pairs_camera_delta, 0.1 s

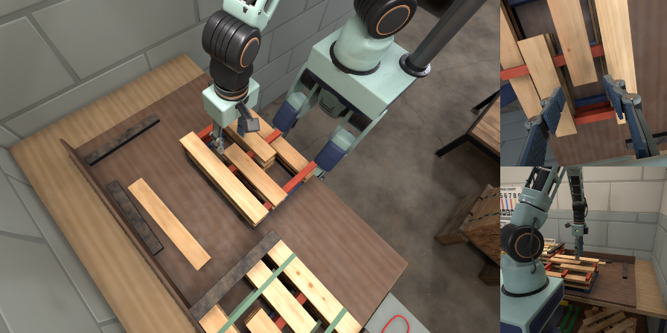R -48 -71 632, -7 41 91, -72 61 -33, 62. Base. Camera 1535, 8 -42 -91

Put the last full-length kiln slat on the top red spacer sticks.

position x=-33 y=+33 z=-20 rotation rx=-0.1 ry=-0.1 rz=+0.1 | base forward=+0 left=+0 turn_left=+0.0
